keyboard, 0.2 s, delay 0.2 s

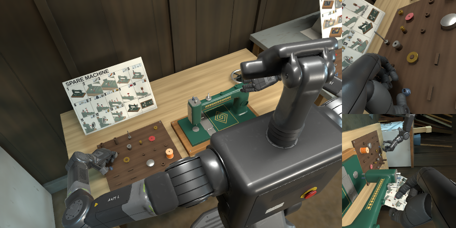R 259 755 792, -54 68 50, -78 -18 -60, 10, tips 15 29 124, 15 64 125, 6 43 75, -10 40 66, -22 39 59. L -369 1005 590, 2 100 3, -40 4 -91, 15, tips 17 -26 106, 17 -68 108, 6 -44 74, -10 -40 66, -21 -39 59. Base. Camera 1036, -6 75 66, 100 8 0

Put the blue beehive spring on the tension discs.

L> s1
